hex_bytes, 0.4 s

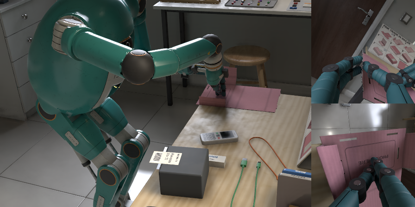R 171 708 1362, 14 94 32, 38 -35 86, 0, tips 0 20 144, 12 23 158, -12 23 157. L 178 679 1521, 93 0 -36, -31 -49 -82, 0, tips 0 6 145, 12 -9 147, -12 -9 147. Base. Camera 725, -4 47 88, 100 8 0

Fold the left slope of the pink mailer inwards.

8067FC8007FA7FF80AFFF8008008008008008008008008007E78C480E803800B8FFFF800800800800800800800800800800800800
